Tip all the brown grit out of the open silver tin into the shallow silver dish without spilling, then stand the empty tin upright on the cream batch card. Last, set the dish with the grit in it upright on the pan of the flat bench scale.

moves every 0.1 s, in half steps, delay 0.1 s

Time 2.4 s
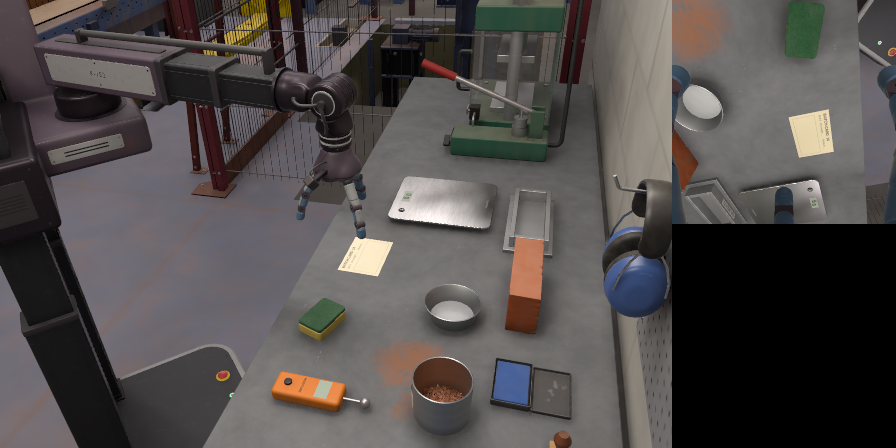C533 R493661506500600500455500589142t500418647i571541647m429541647e471599518

hold
R502500498
R502500494500502500500
R507500485502506500500
R510500477504510500500
R518500467506514500500
R525500458508516499500
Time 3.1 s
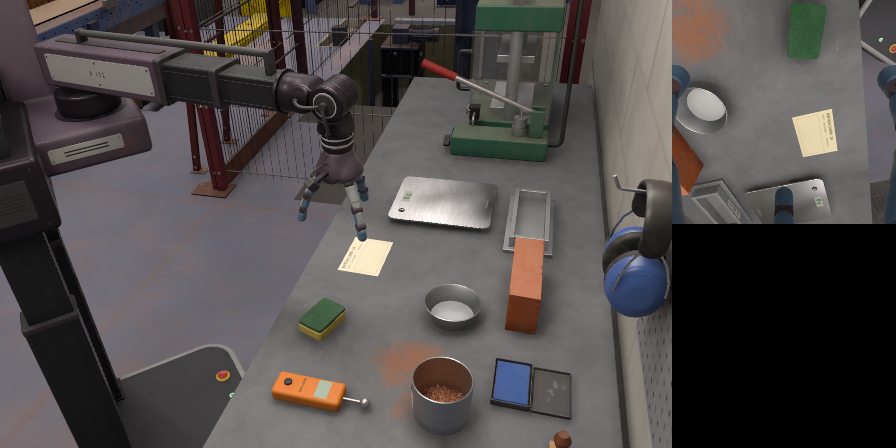C533 R494661503500600501458499591142t500418647i571541647m429541647e472599515

R530500448508520499500
R536498437510526499500
R541498429512530499500
R545498423514532499500
R548498416514534499500
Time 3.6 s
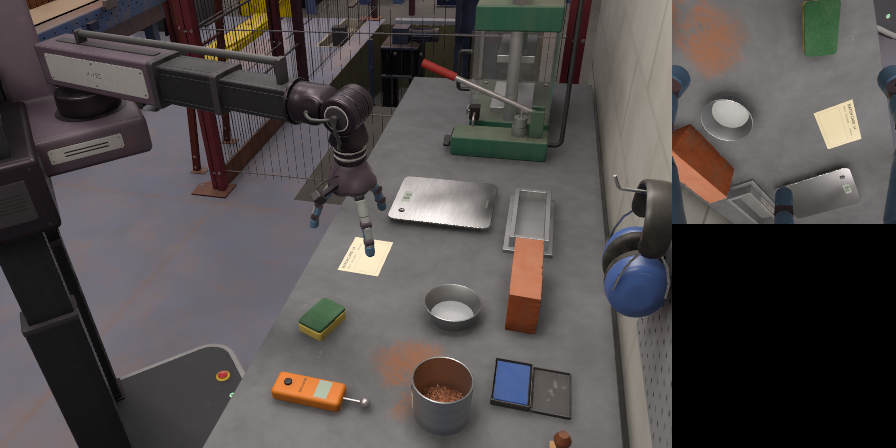C533 R500660492501600508473493596142t500418647i571541647m429541647e478599503

R552496412514536499500
R554496408516538499500
R556494404516540499500
R555494400516542499500
R557494400516542499500
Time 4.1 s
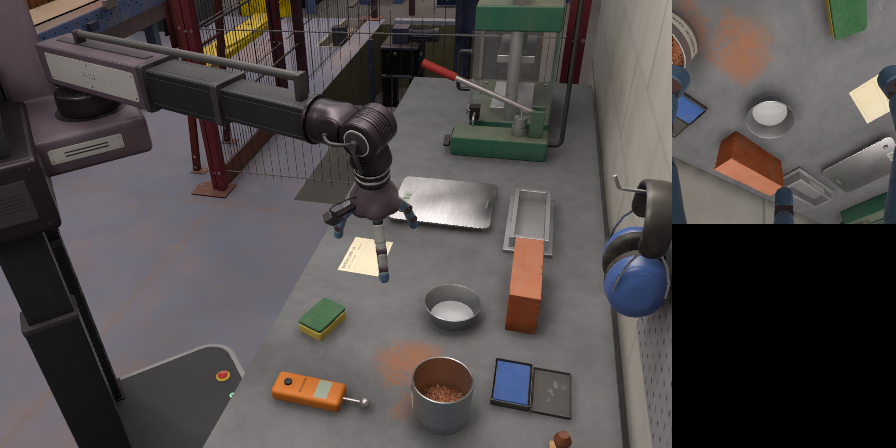C533 R511660475505598518498483598142t500418647i571541647m429541647e487599481

R555492398516542499500
R555492402516540499500
R552492404516540499500
R550492408516538499500
R546492415514536499500
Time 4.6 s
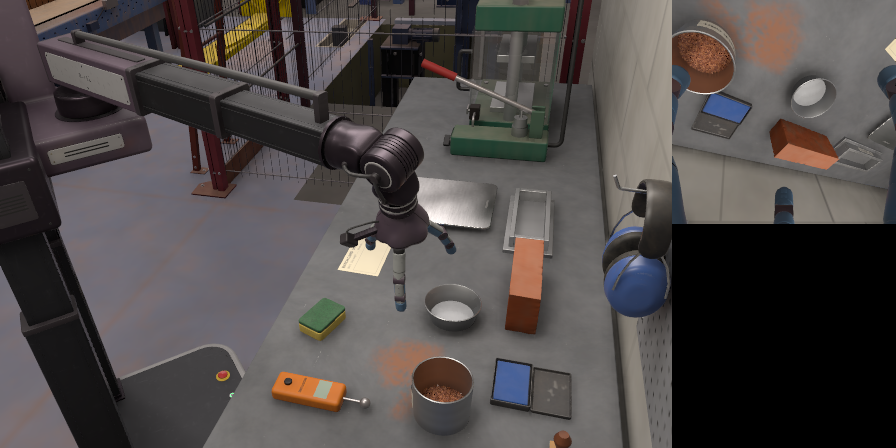C533 R522658456512596526525472593142t500418647i571541647m429541647e495599458

R543492421514532499500
R539492429512530499500
R536492437512526499500
R530494446510522499500
R525494454508518499500
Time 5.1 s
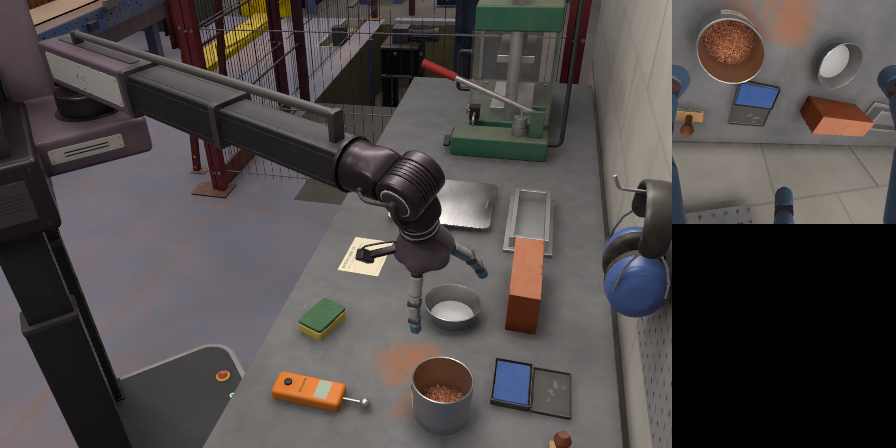C533 R530656441518593531543464582142t500418647i571541647m429541647e500599440

R520496465506514500500
R514496475504510500500
R509498483502506500500
hold
hold
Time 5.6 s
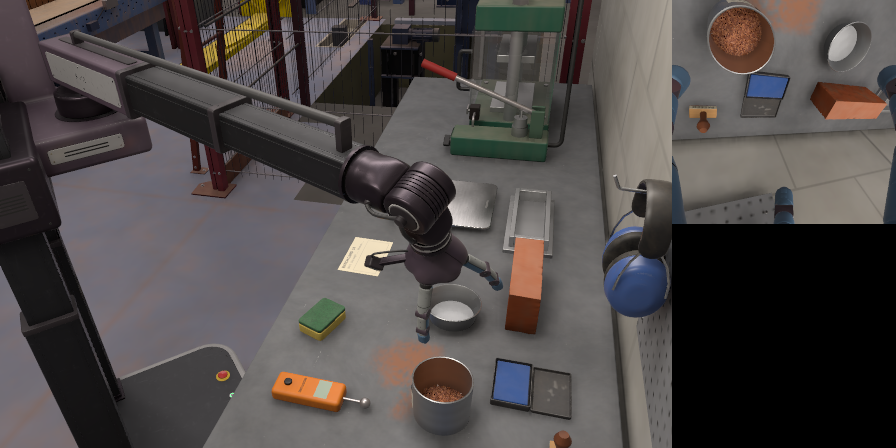C533 R534656435521592533550461577142t500418647i571541647m429541647e503599432

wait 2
R500504500
R500514500e498514500
R500528500e498528500
R500546500e500542502
R500562500e500554506
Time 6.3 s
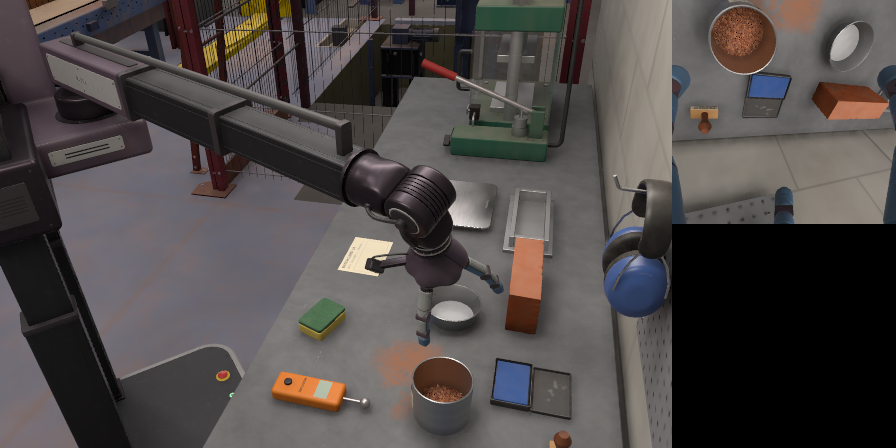C533 R534657435521592533550461577142t500418647i571541647m429541647e503601432

R500572500e503560508
R500574502e502560506
R500574502e500562506
R500570500e500562502
R500570500e498562500
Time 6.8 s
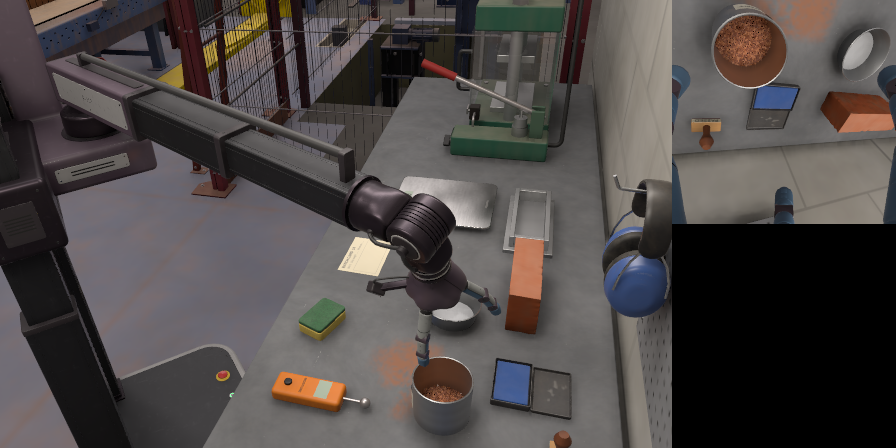C533 R534669435520593532551462578142t500418647i571541647m429541647e503612433

R500570500e498562500
R500572500e498562502
R500572500e500562502
R500570500e498562502
R500564500e496562498
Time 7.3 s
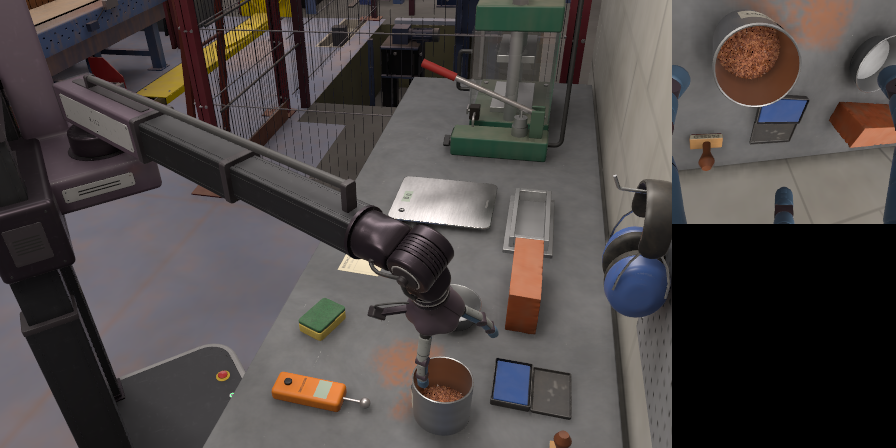C533 R534682435520593532551462578142t500418647i571541647m429541647e503625432

R500550500e496554494
hold
hold
hold
hold
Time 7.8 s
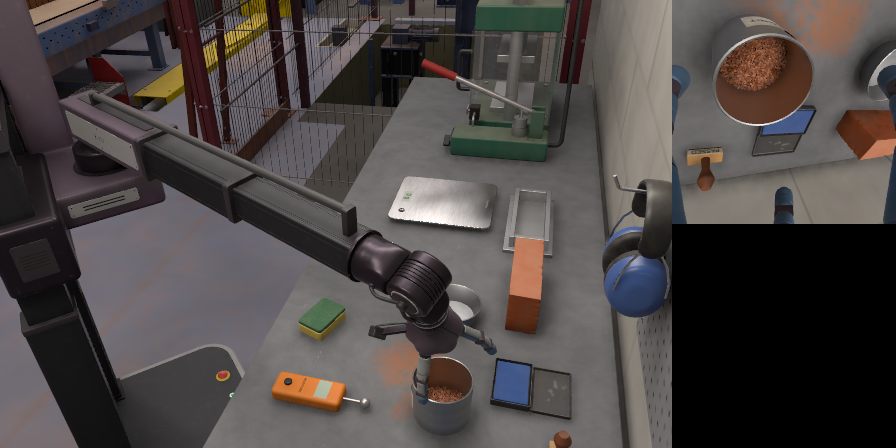C533 R534691435521592533550461577142t500418647i571541647m429541647e503634432

R500502500
R500508500e498510502
R500524500e498524502
R500542500e500540502
R500560500e500554504
R500572500e503560508
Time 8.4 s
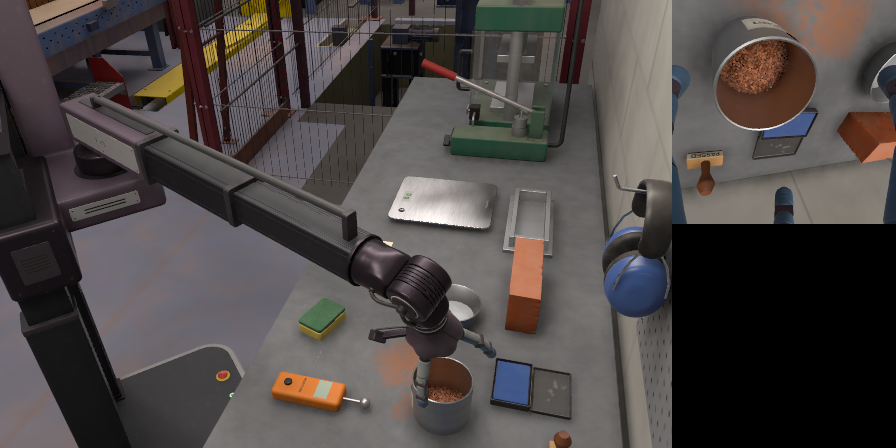C533 R534693435521592533550461577142t500418647i571541647m429541647e503637432

R500574502e503562508
R500574502e500562506
R500570500e500562502
R500562500e496562496
R500544500e496548494
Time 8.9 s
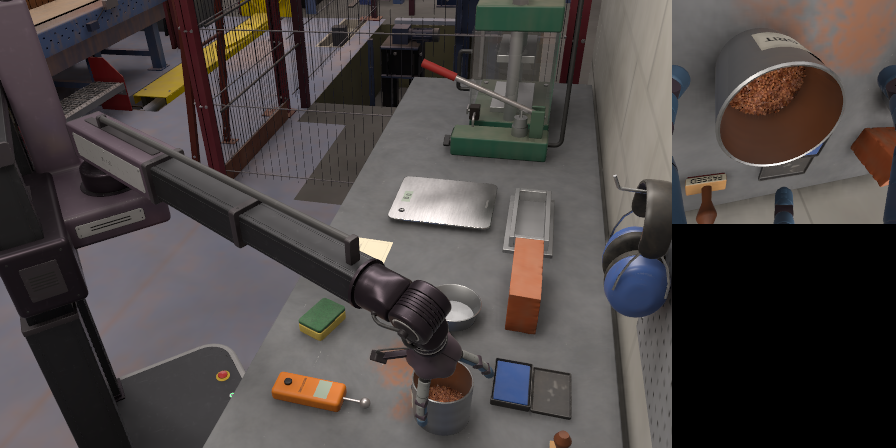C533 R534706435520593532551462578142t500418647i571541647m429541647e503649433

hold
hold
hold
hold
R500500496t500503500i497499500m503498500
R500500494t500509500i493496500m507496500
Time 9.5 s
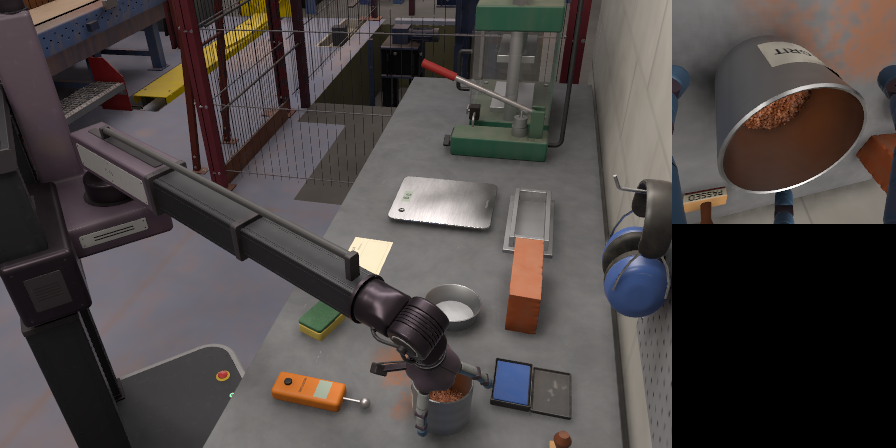C533 R534712435521592533550461577142t500418647i571541647m429541647e503655432

Rt500512500i490494500m510494500
Rt500510500i491494500m509495500
Rt500508500i491495500m509495500
Rt500506500i491495500m509495500
Rt500505500i496498500m508495500
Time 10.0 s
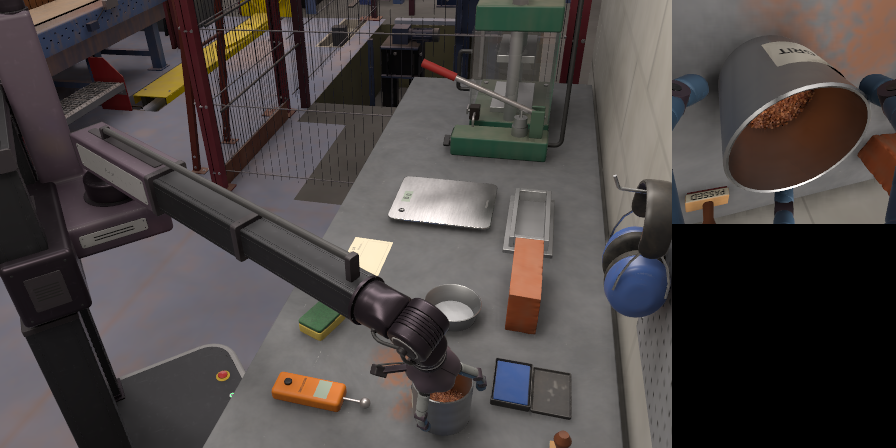C533 R534712434521592533550461577119t500432647i559534647m441534647e503655431

Rt500506500i503502500m499500500
Ri500501500m500501500
Rt500499501i492496501m507497501
Rt500507501i480488500m519490500
Rt500516500i471483497m529484497
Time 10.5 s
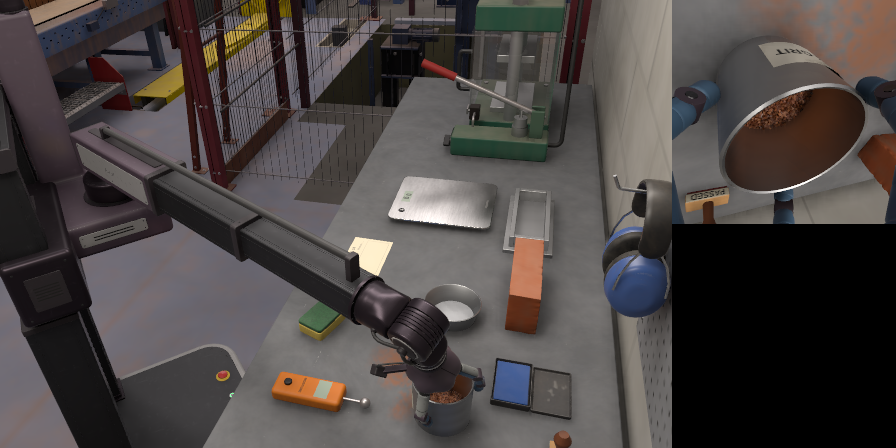C533 R534712434521592533550461577110t500439647i556533647m445532647e503655431

Rt500518499i470484497m530484496
hold
Rm529486497
hold
Ri470486497
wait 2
R500496500
R500482500e498482498
R500464500e498466498
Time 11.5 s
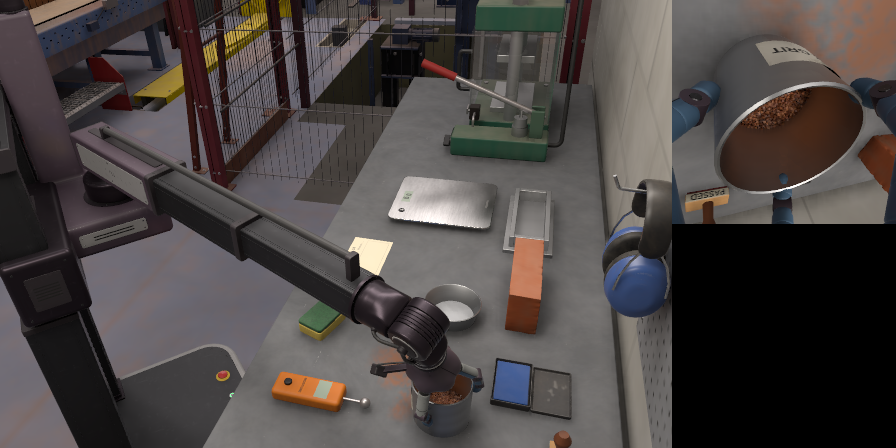C533 R534711434521592533550461577104t500440647i554529647m447528647e503655431

R500444500e496450496
R498432500m530490497e496442494
R500428500e496440494
R500436500e498438500
R500452500e500452504
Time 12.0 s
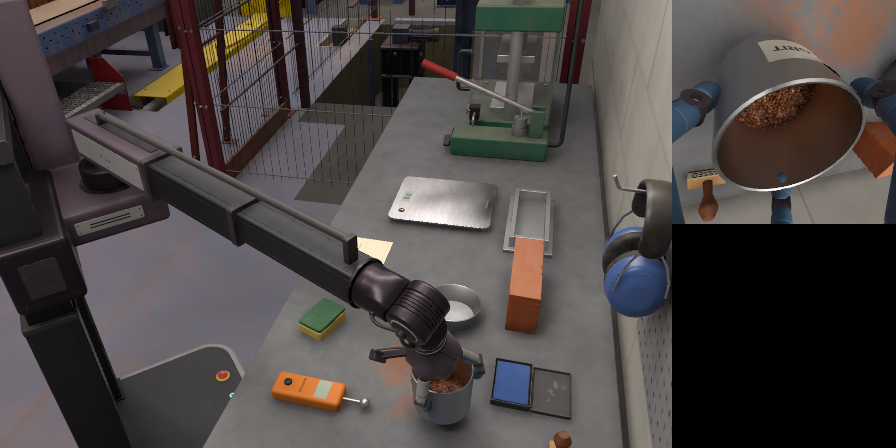C533 R533701434522592534550460577104t500441647i554529647m447527647e502646431

hold
hold
hold
Rm530491497
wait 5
Ri469487497m531491496
hold
R500500502t500523498i460482493m540486493
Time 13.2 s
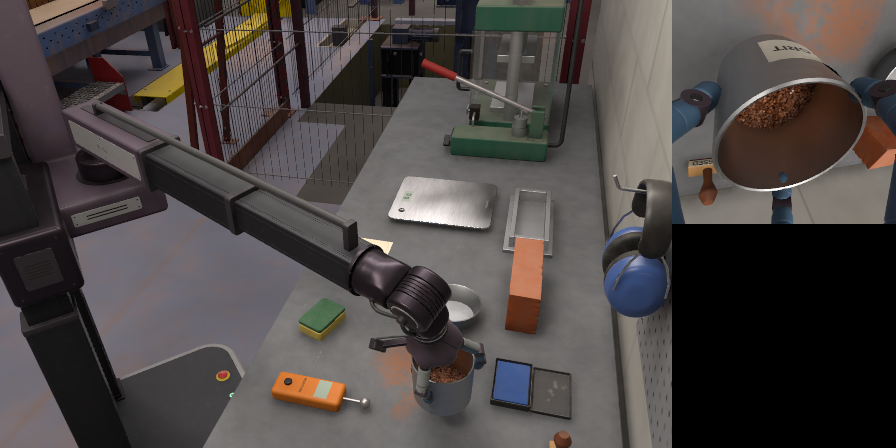C533 R534697434521592533550461577103t500441647i554529647m448528647e503640431

R500500504498500500500t500525498i457481492m542485492
R503502508496498502500i457480491m542485491
R505504512494496502500
R507506516492494505500
R507508520488490507500i457481492m542485491
R510510525485488509500
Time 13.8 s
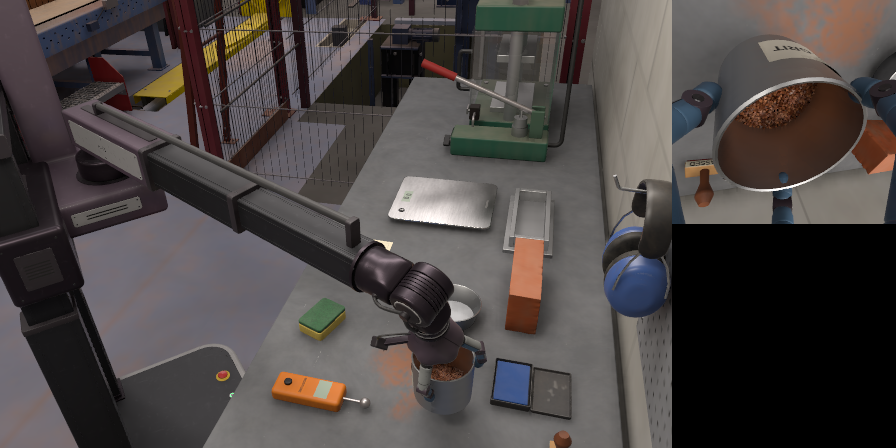C533 R534697435519593531549464579103t500442647i554529647m448528647e504640434

R512512531481486511500
R514512535479484511500
R517512539475482512500
R519512547473480512500
R520510551469480514500
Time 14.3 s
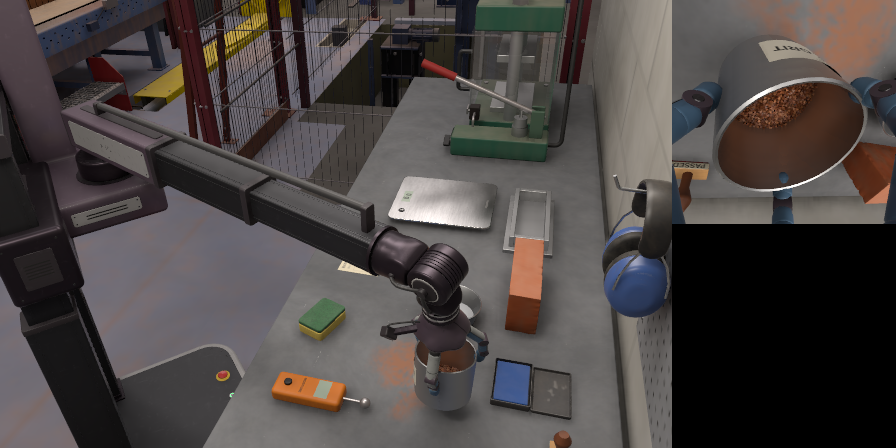C533 R536700441510597520543477587103t500442647i554529647m448528647e511640445

R522506557467478514500
R522504559465478512500
R524500564465476512500
R527496568463474511500
R527490570461474511500
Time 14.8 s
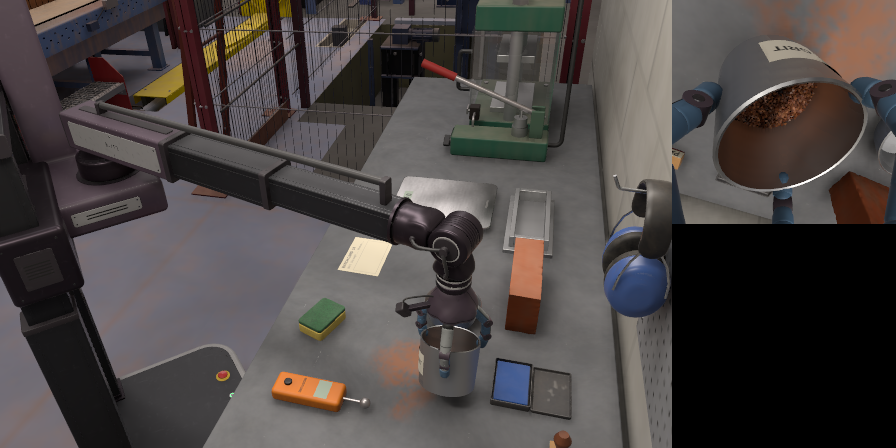C533 R540701451500600499531501595103t500442648i554529647m448528647e520640466

R527486570461474509500
R525482570460474507500
R525478572460474505500
R523474575460476505500
R523470575462476503500t500523498i456482492m543485491
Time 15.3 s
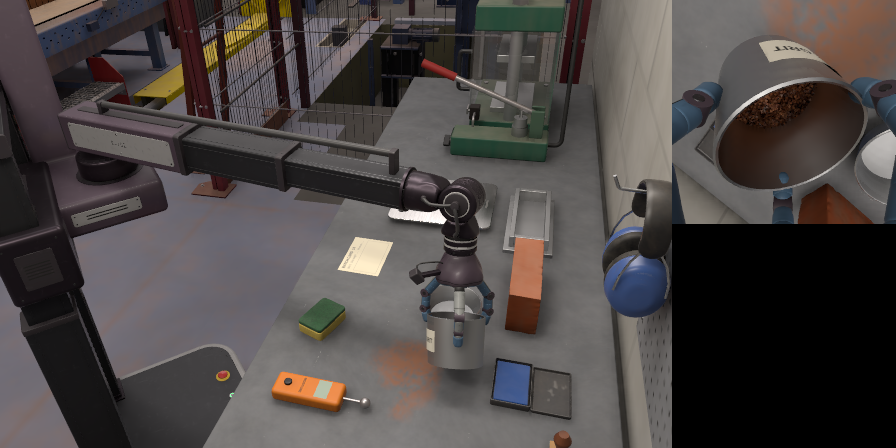C533 R545699464496596472513528595103t500442648i554529647m448528647e525640492

R521468573464478500500
R519468569466478500500
R517468565468480500500
R514468561470480500500
R514468555472482498500
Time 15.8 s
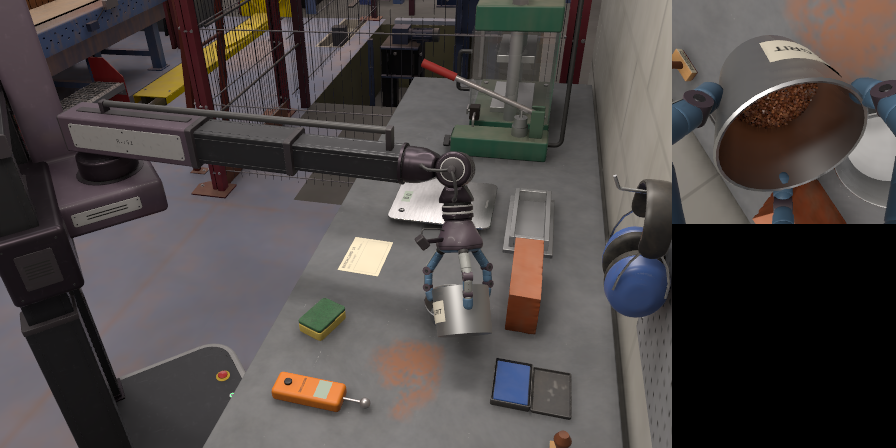C533 R550693477501586449498551586103t500443648i554530647m449529647e526640517

R511470549476484498500
R509474541480488497500
R506478536484490497500
R506482528486492497500
R503486520490494499500
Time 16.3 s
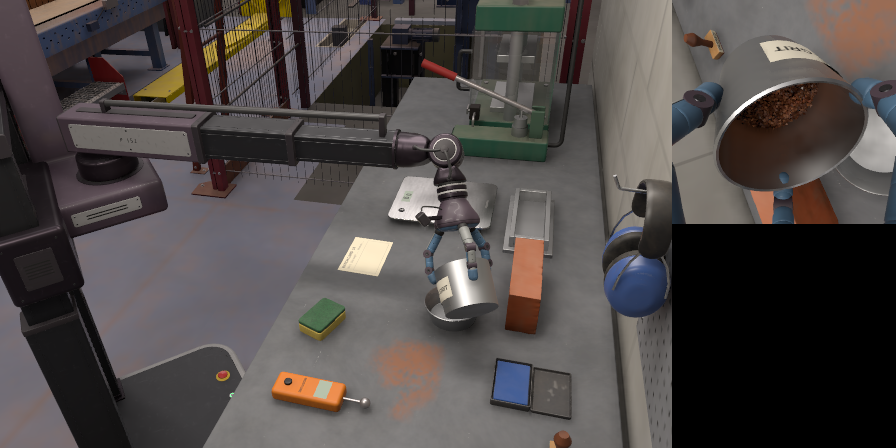C533 R552687486508577437490564577102t500443648i554530647m449529647e523640532

R503490512492496499500t500521498m544485491
hold
hold
hold
hold
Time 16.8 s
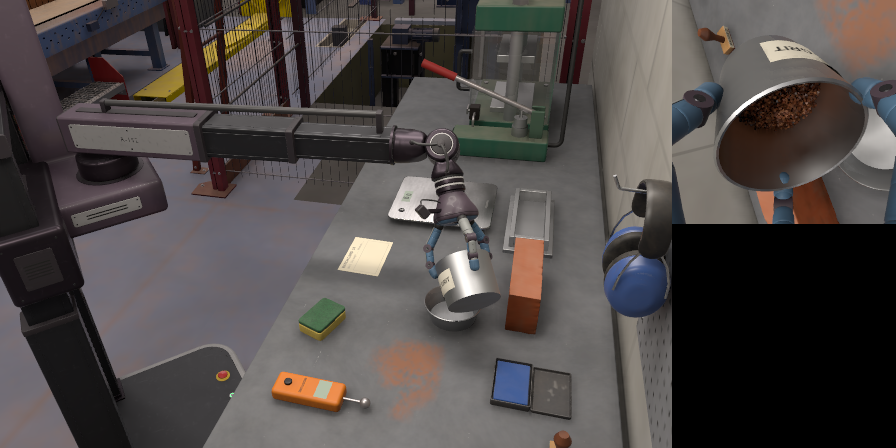C533 R553685488511574434489567573102t500443648i554530647m449529647e522640536

hold
R498506502e500506502
R498520502e500520502
R500538502i455483491e500538500
R500554500e502552498
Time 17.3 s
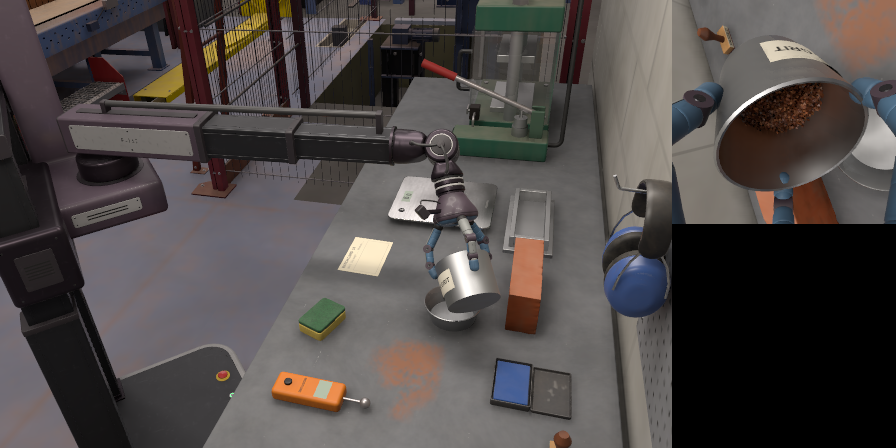C533 R553686489511574433489567573102t500443648i554530647m449529647e522641536

R500562500e502558498
R500558500e500560500
R500546500e500548502
Re500528500
hold
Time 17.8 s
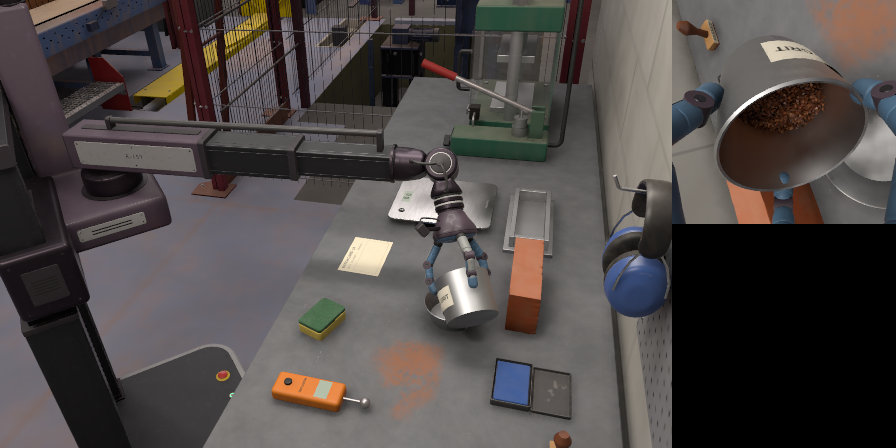C533 R553697489511574433489567573102t500443648i554530647m449529647e522652536

Rt501519499i455482492m544486491
hold
hold
R498496502498500500500
R498492502496500500500
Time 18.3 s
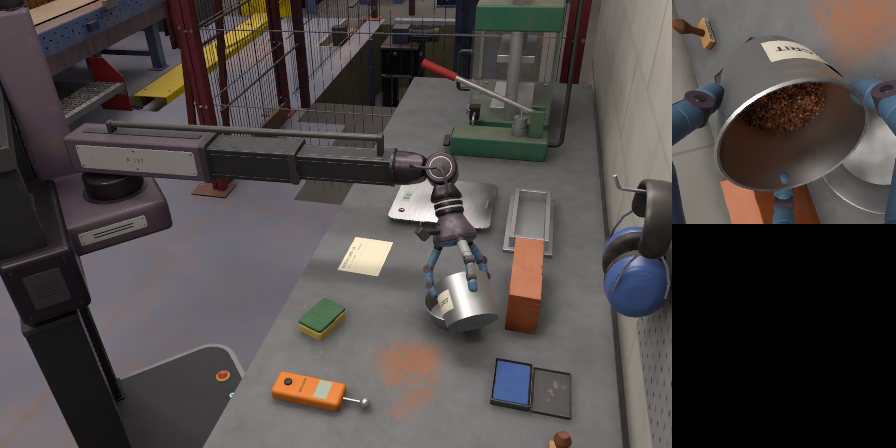C533 R553699489511574433489567573102t500443648i554530647m449529647e522653536

R498488504492500499500
R498482506490500499500
R499476508484500497500
R499470510482500497500
R499464510476500496500
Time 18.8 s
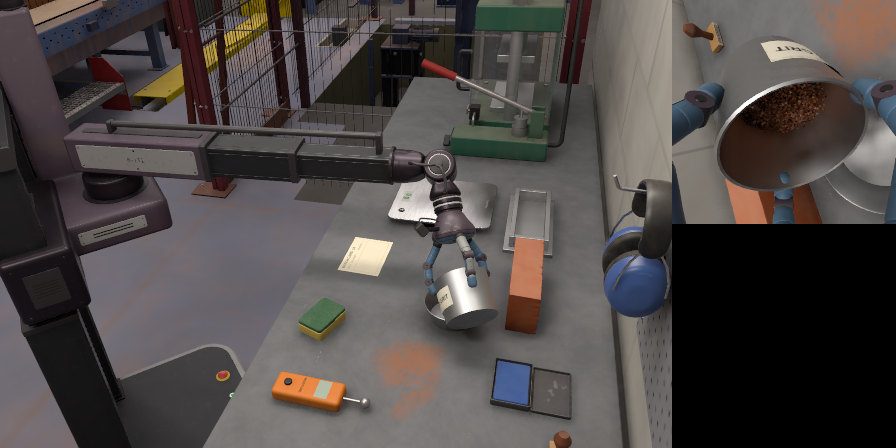C533 R553696489511570430489571570102t500443648i554530647m449529647e522653538

R499458510474500496500
R499454510472500496500t501518498i454483491
R501450512472500496500
R501448514472500496500
R499448514472500494500
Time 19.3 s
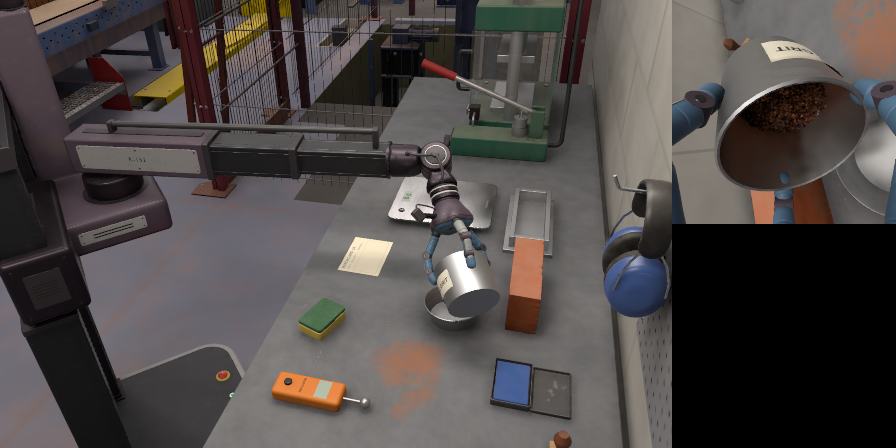C533 R553688491513557419491582557102t500444648i554531647m449529647e521653546

R497450512474500496500
R497454512474500496500
R499460510478500496500
R499466508482500497500
R498472506486500497500t501517499m544487491
